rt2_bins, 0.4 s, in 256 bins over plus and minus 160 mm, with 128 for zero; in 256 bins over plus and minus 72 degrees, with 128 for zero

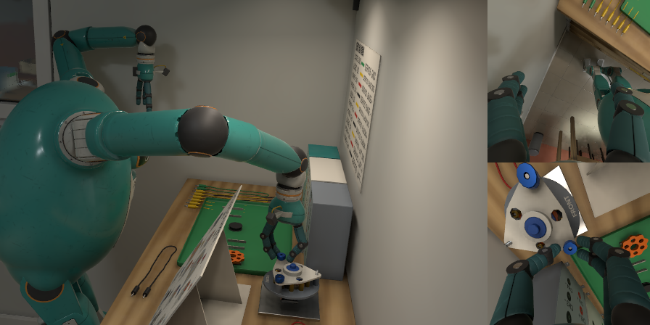R 452 -382 100, 0 0 -100, -63 78 0, 24, tips 0 -21 145, 12 20 147, -12 20 146. L 253 376 299, 0 0 -100, 0 -100 0, 126, tips 0 75 145, 12 -74 147, -12 -74 147. Base. Camera -59 -1386 691, 35 88 -31, 94 -34 7

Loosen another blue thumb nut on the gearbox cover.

0 127 128 128 128 128 62 207 128 128 128 128 128 128 128 128 128 128 128 128 128 128 128 0 128 128 128 128 128 128 128 128 128 128 128 128
